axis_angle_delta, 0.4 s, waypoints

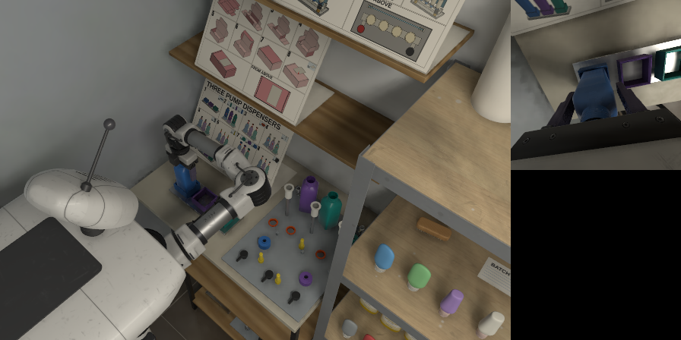R 619 300 111, 0 -1 -100, 1 -100 1, 73. Base. Camera 5 -603 1423, 46 43 -78, 67 -74 -1

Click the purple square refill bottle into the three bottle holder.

position: 1.5 -1.2 8.1; rotation: 0.11 -0.74 -0.66 2.9
base: 0.0 0.0 0.0
